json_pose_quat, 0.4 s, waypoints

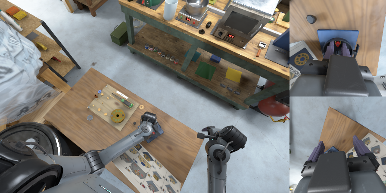R 401 -246 252, 0 0 -100, -86 -52 0, 94. L 356 76 52, 0 0 -100, 79 -61 0, 26. Base. Camera 210 27 965, 33 18 -93, 47 -88 0
{"right": {"position": [0.401, -0.246, 0.252], "rotation": [0.000, 0.870, -0.492, 0.000], "gripper": 0.094}, "left": {"position": [0.356, 0.076, 0.052], "rotation": [0.000, -0.897, -0.442, 0.001], "gripper": 0.026}, "base": [0.000, 0.000, 0.000]}

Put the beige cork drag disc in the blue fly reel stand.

{"right": {"position": [0.401, -0.245, 0.252]}, "left": {"position": [0.356, 0.077, 0.055], "rotation": [0.001, -0.897, -0.443, 0.001], "gripper": 0.021}}
